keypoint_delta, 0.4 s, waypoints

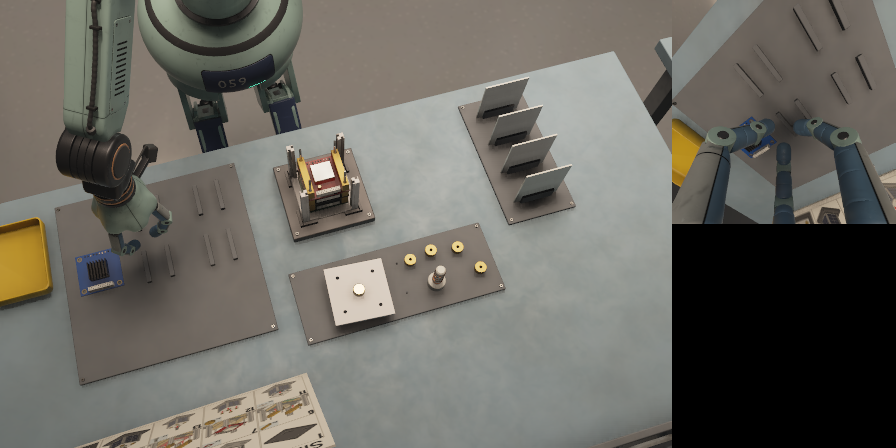R -318 1054 460, -1 100 0, 63 1 -78, 26, tips 0 -21 147, 18 11 146, -18 10 146. Base. Camera 1136, 0 91 41, 100 0 0

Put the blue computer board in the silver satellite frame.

R410533466520501506486500498t500501500i500500500m500500500 B500500500
